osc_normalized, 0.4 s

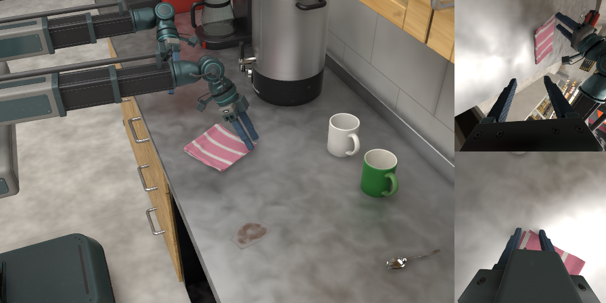R 769 -300 27, 36 -30 -88, -60 -80 2, 38. L 622 -50 102, -14 -81 -57, 29 -58 76, 59. Camera 351 -1346 890, 24 74 -62, 94 -34 -4

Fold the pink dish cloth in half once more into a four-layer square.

[-0.001, 0.004, -0.003, 0.031, -0.011, -0.028, 0.05, -0.005, 0.008, 0.003, -0.009, 0.001, 0.002, -0.47]
